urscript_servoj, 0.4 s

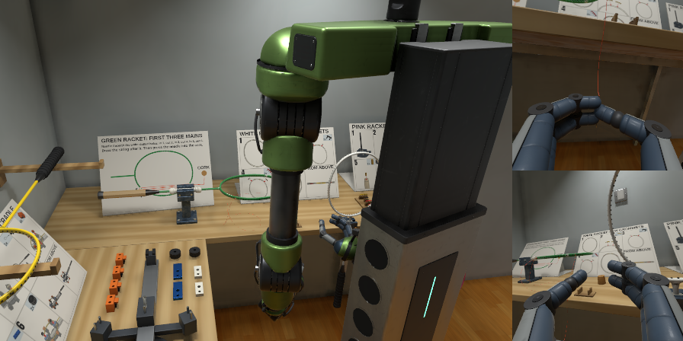R joints -95 -40 95 -122 -72 -147, 292 -114 864, 95 -3 30, -3 -100 0, 29, tips 0 -24 145, 12 22 146, -12 22 146. L joints -31 -11 50 140 -58 -66, 387 -18 674, 91 -42 0, -42 -91 0, 0, tips 0 5 128, 12 -5 130, -12 -4 130. Torso joints 596. Base. Camera -555 660 1561, 79 -45 -42, -49 -87 3
servoj([-1.6660, -0.7023, 1.6533, -2.1255, -1.2515, -2.5596]) # right
rq_move(197) # right
set_thumb([0.000, -0.024, 0.145]) # right
set_index([0.012, 0.022, 0.146]) # right
set_middle([-0.012, 0.022, 0.146]) # right
servoj([-0.5462, -0.1836, 0.8683, 2.4363, -1.0153, -1.1454]) # left
rq_move(255) # left
set_thumb([0.000, 0.005, 0.128]) # left
set_index([0.012, -0.005, 0.130]) # left
set_middle([-0.012, -0.004, 0.130]) # left
set_torso([0.596])
set_base([0.000, 0.000, 0.0000])

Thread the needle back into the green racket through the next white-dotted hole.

set_thumb([0.000, -0.024, 0.146]) # right
set_index([0.012, 0.022, 0.147]) # right
set_middle([-0.012, 0.022, 0.147]) # right
servoj([-0.5030, -0.2833, 1.0427, 2.3218, -0.9956, -1.0400]) # left
set_thumb([0.000, 0.003, 0.127]) # left
set_index([0.012, -0.003, 0.129]) # left
set_middle([-0.012, -0.003, 0.129]) # left
set_base([0.000, 0.000, 0.0001])
